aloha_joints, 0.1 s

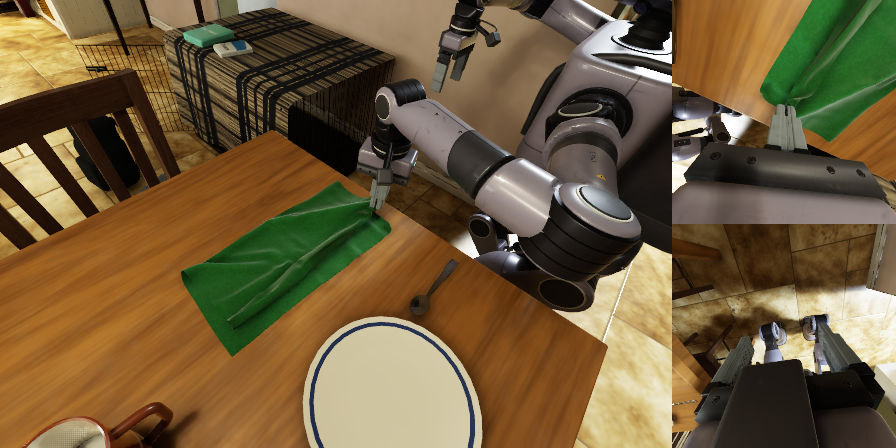R joints 103 6 -85 86 103 -97 81, 403 18 889, 0 0 -100, 0 -100 0, 94. L joints 63 106 -58 122 -81 91 128, 277 472 828, 1 0 -100, 94 34 1, 2. Torso joints 208. Camera 39 888 1278, 42 -51 -75, -73 -68 6
[1.103, 1.856, -1.016, 2.131, -1.412, 1.580, 2.232, 0.02, 1.800, 0.101, -1.485, 1.494, 1.792, -1.694, 1.418, 1.00, 0.208]

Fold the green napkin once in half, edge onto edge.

[1.083, 1.923, -1.068, 2.186, -1.413, 1.507, 2.368, 0.00, 1.801, 0.101, -1.485, 1.495, 1.792, -1.694, 1.419, 1.00, 0.208]
